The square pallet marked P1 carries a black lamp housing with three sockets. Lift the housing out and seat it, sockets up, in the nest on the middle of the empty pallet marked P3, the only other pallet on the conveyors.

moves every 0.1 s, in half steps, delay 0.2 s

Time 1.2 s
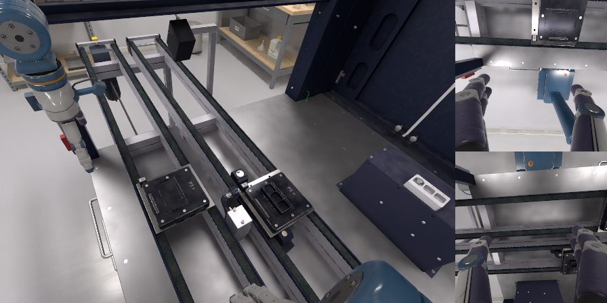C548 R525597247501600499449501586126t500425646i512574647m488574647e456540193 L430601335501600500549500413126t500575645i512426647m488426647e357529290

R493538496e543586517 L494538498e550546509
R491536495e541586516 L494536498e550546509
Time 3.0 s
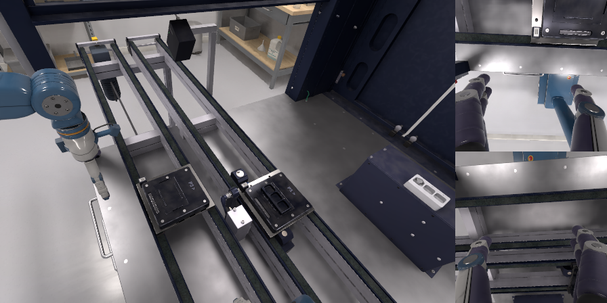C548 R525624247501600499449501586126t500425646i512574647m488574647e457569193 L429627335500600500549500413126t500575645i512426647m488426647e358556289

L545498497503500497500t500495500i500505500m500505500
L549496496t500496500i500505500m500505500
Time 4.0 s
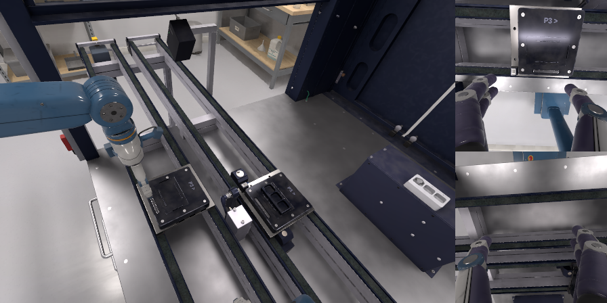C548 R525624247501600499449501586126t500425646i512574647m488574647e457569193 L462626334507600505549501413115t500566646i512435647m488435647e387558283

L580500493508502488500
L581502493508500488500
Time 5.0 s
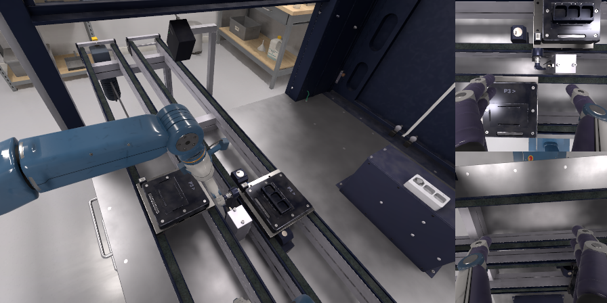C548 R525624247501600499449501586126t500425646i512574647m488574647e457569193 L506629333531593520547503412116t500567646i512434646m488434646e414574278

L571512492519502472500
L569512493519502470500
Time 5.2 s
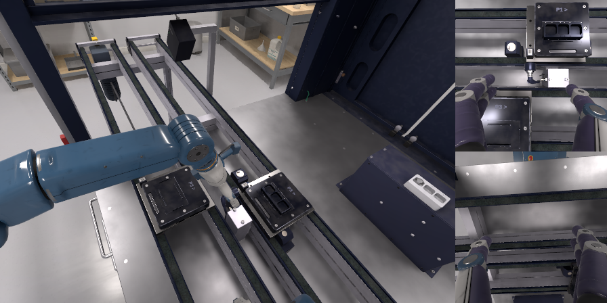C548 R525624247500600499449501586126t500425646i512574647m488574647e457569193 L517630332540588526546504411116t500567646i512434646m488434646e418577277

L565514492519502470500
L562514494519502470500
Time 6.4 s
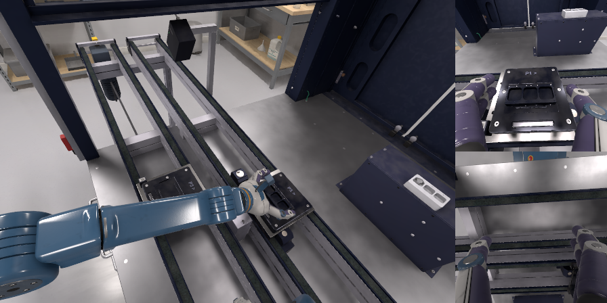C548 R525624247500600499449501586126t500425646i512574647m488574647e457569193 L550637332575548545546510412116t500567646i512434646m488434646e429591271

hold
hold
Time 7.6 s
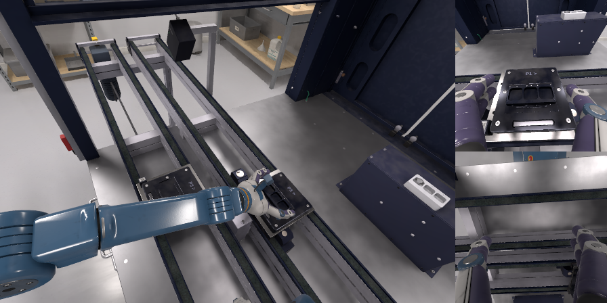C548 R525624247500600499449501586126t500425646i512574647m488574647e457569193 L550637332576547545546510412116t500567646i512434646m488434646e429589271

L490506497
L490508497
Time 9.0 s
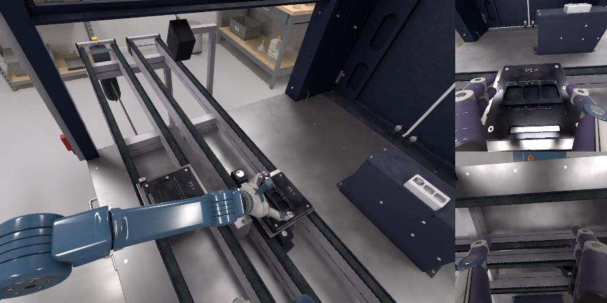C548 R525624247500600499449501586126t500425646i512574647m488574647e457569193 L552644334575548545546511412116t500567646i512434646m488434646e431597273

L485506493
hold
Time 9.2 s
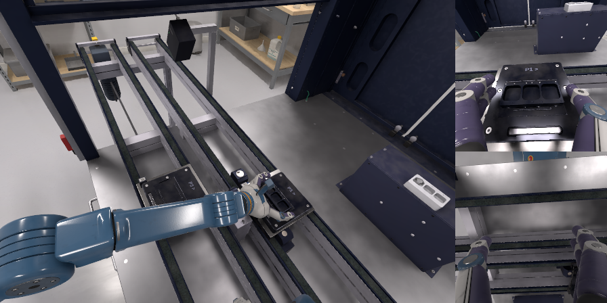C548 R525624247500600499449501586126t500425646i512574647m488574647e457569193 L553644334575548545546511412116t500567646i512434646m488434646e432598274

hold
L486498492t500498500i500503500m500503500
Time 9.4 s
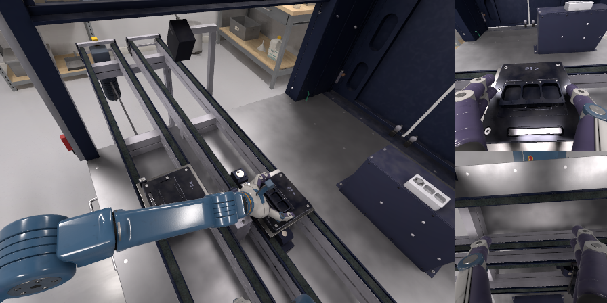C548 R525624247500600499449501586126t500425646i512574647m488574647e457569193 L553645334575548545546511412116t500567646i512434646m488434646e432598274

Lt500490500i500506500m500506500
hold
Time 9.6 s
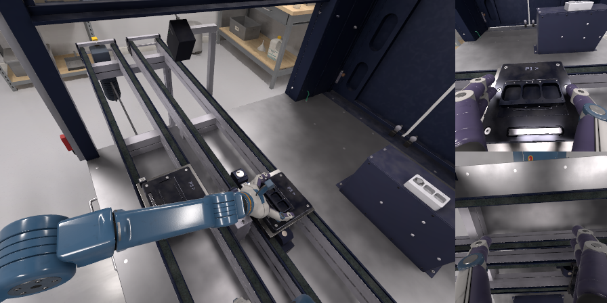C548 R525624247500600499449501586126t500425646i512574647m488574647e457569193 L553645334575548545546511412114t500566646i512435646m488435646e432598274

Lt500498499i500505500m500505500
Lt500501499i500505500m500505500
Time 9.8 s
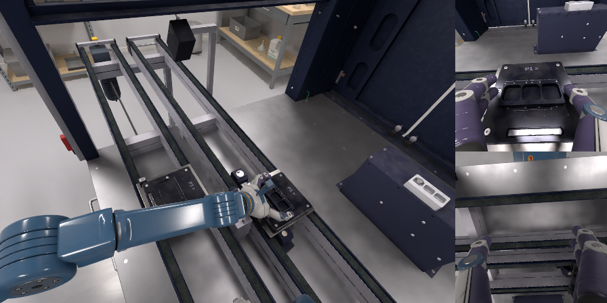C548 R525624247500600499449501586126t500425646i512574647m488574647e457569193 L553645334575548545546511412103t500559646i512439646m488439646e432598274

Lt500502501i500503501m500503501
Lt500493502i500508501m500508501
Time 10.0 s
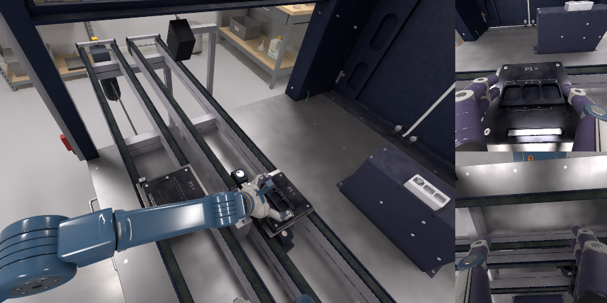C548 R525624247500600499449501586126t500425646i512574647m488574647e457569193 L553645334575548545546511412101t500560645i512442646m488442646e432598274

Lt500499500i500501500m500501500
Lt500497500i500502500m500502500
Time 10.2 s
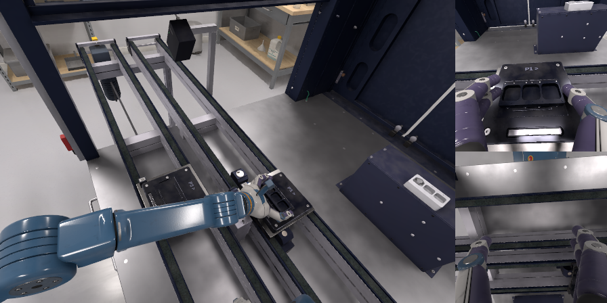C548 R525624247500600499449501586126t500425646i512574647m488574647e457569193 L553645334575548545546511412098t500559646i512444647m488444647e432598274

Lt500491500i500505500m500507500
Lt500485501i500510501m500511501
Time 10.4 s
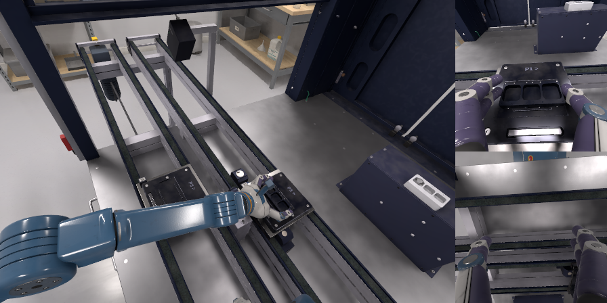C548 R525624247500600499449501586126t500425646i512574647m488574647e457569193 L553645334575548545546511412097t500559646i512446647m488444647e432598274

Lt500489501i500507501m500509501
Lt500491500i500504500m500510500
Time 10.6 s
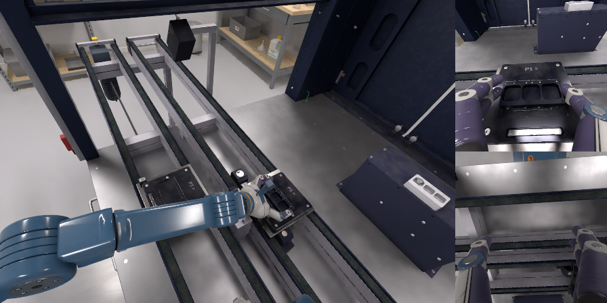C548 R525624247500600499449501586126t500425646i512574647m488574647e457569193 L553645334575548545546511412091t500556646i512450647m488445647e432598274

Lt500495500i500500499m500508500
Lt500497499i500497499m500507500
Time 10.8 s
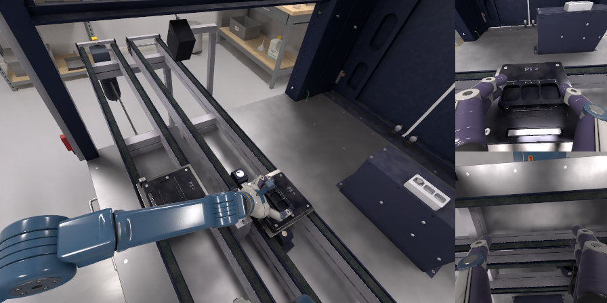C548 R525624247500600499449501586126t500425646i512574647m488574647e457569193 L553645334575548545546511412089t500555646i512454648m488444647e432598274

Lt500501499i500493499m500503500
Lt500501500
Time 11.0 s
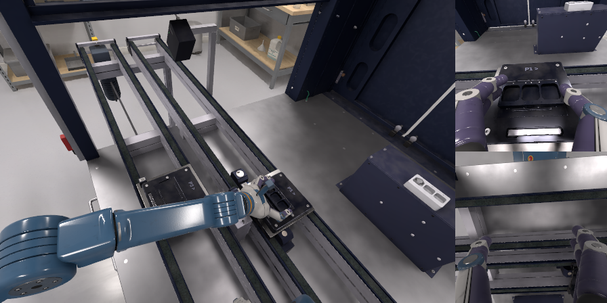C548 R525624247500600499449501586126t500425646i512574647m488574647e457569193 L553645334575548545546511412090t500556646i512453647m488444646e432598274

Lt500499500
Lt500495501i500502501m500506501
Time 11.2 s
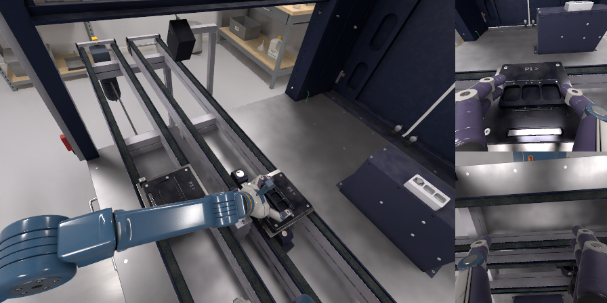C548 R525624247500600499449501586126t500425646i512574647m488574647e457569193 L553645334575548545546511412094t500558645i512449647m488445646e432598274

Lt500490501i500506501m500509501
Lt500484501i500510501m500513501
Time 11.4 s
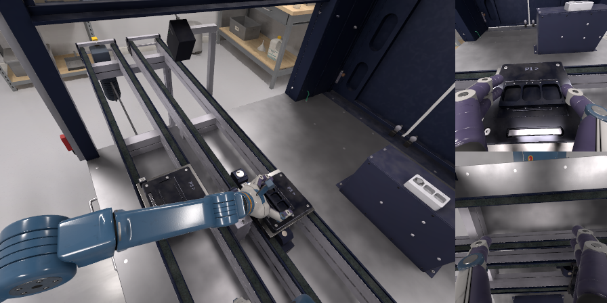C548 R525624247500600499449501586126t500425646i512574647m488574647e457569193 L553645334575548545546511412094t500557645i512448647m488445646e432598274

Lt500482501i500511500m500517501
hold
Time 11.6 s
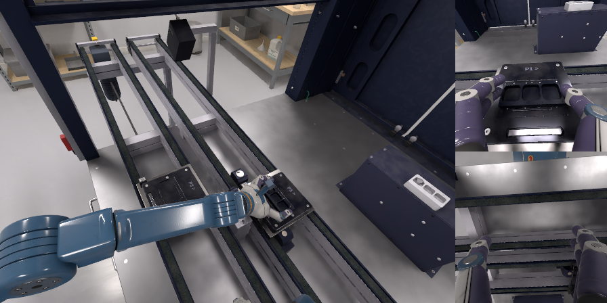C548 R525624247500600499449501586126t500425646i512574647m488574647e457569193 L553645334575548545546511412089t500556646i512453647m488445646e432598274

Lt500484500i500505499m500518500
Lt500492500i500497500m500512500
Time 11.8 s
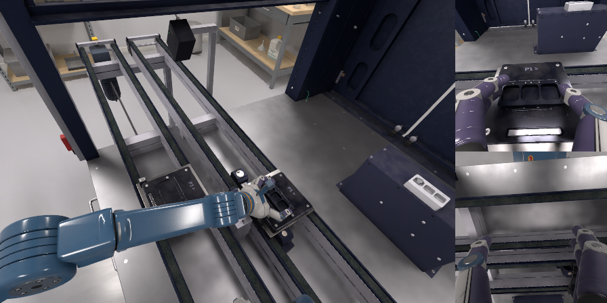C548 R525624247500600499449501586126t500425646i512574647m488574647e457569193 L553645334575548545546511412085t500554646i512460647m488444647e432598274

Lt500497500i500492500m500509500
Lt500498500i500491500m500508501
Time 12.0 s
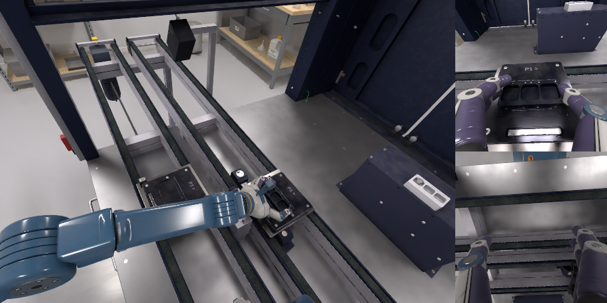C548 R525624247500600499449501586126t500425646i512574647m488574647e457569193 L553645334575548545546511412085t500554646i512460647m488444646e432598274

L483498493m500507501
L484494491t500497500
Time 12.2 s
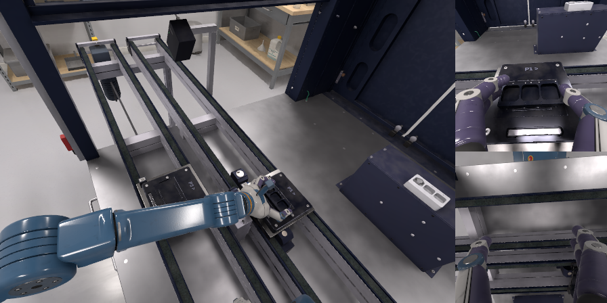C548 R525624247500600499449501586126t500425646i512574647m488574647e457569193 L553645334575548545546511412089t500556646i512454647m488444646e432598274

L484490491i500498500
L484488491t500496500i500499500m500509500
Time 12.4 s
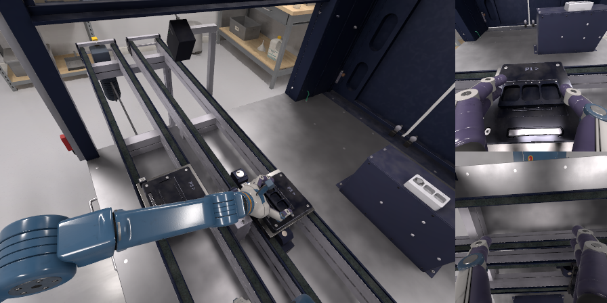C548 R525624247500600499449501586126t500425646i512574647m488574647e457569193 L553644334575548545546511412091t500556645i512452647m488444646e432598274

L484484491t500493501i500502500m500511501
L484480491t500489501i500505500m500513501
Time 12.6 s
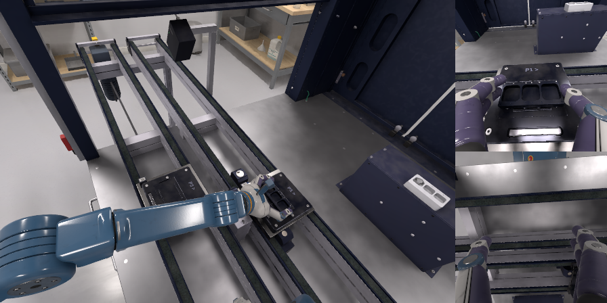C548 R525624247500600499449501586126t500425646i512574647m488574647e457569193 L553643334575548545546511412091t500556645i512451647m488445646e431598274

L484476491i500505500
L482476490m500512500
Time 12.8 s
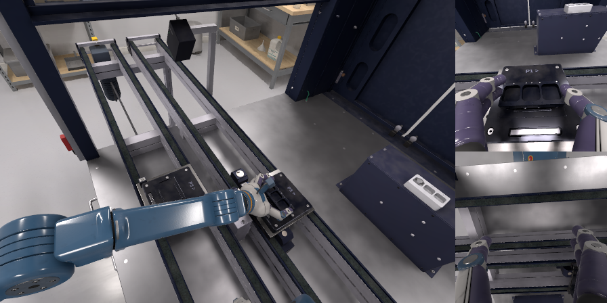C548 R525624247500600499449501586126t500425646i512574647m488574647e457569193 L553642334575548545546511412089t500556645i512453647m488445646e431597273

L482474490t500492500i500501500m500511500
L482474490t500494500i500499500m500510500
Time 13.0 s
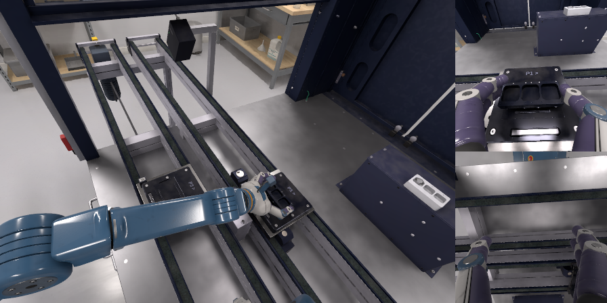C548 R525624247500600499449501586126t500425646i512574647m488574647e457569193 L552639334575547545546511412088t500555646i512456647m488444646e431595273

L482478490t500496500i500497500m500509501
L480482490i500496500m500508501
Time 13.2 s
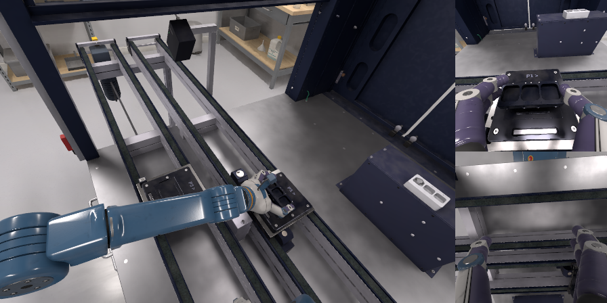C548 R525624247500600499449501586126t500425646i512574647m488574647e457569193 L552636334575547546546511412088t500555645i512456647m488444646e430594273

L480488490t500497501
L482490490m500507501
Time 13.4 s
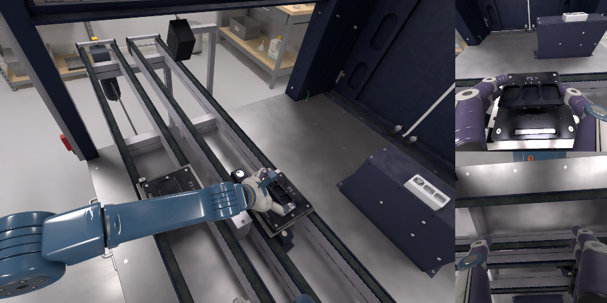C548 R525624247500600499449501586126t500425646i512574647m488574647e457569193 L552634333575547546546511412089t500556645i512454647m488444646e430592272

hold
Lt500493500i500501500m500509501
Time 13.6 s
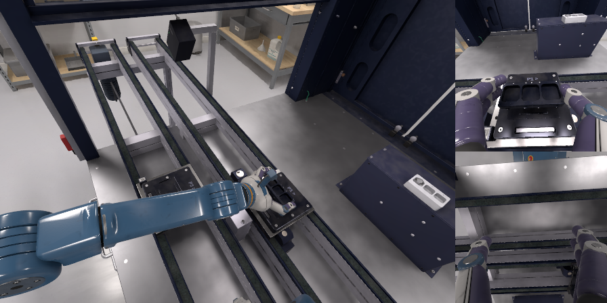C548 R525624247500600499449501586126t500425646i512574647m488574647e457569193 L551632333576547546546511412091t500557646i512452647m488445646e429591272

Lt500491500i500502500m500511501
Lt500490500i500503500m500512500
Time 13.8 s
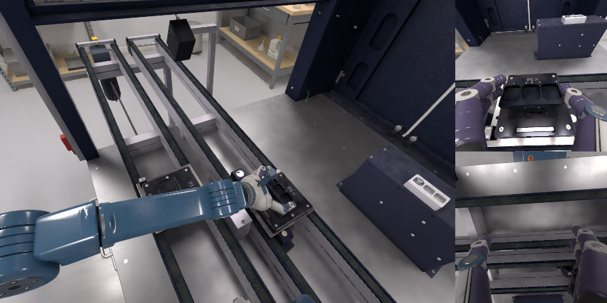C548 R525624247500600499449501586126t500425646i512574647m488574647e457569193 L551632333575547546546511412091t500556646i512452647m488445646e429591272

hold
L485502495t500492501m500511501
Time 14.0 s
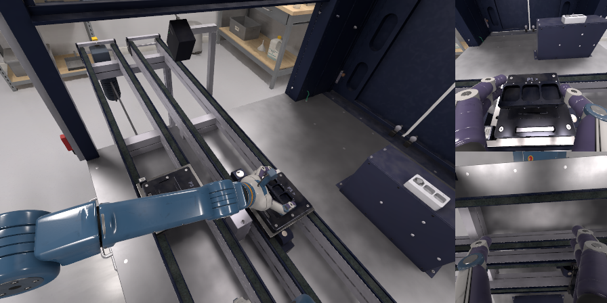C548 R525624247500600499449501586126t500425646i512574647m488574647e457569193 L551632333575547546546511412089t500555645i512454647m488445646e429591272

L482500497t500494501i500499500m500510501
L479498502t500495501i500498500m500509501
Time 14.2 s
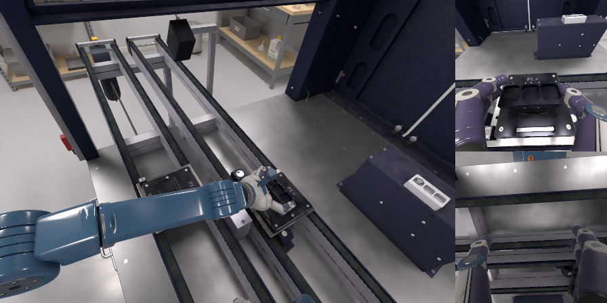C548 R525624247500600499449501586126t500425646i512574647m488574647e457569193 L551632333575547546546511412088t500555645i512455647m488444646e429591272

L475498507t500496500m500508501
L469498514i500498500
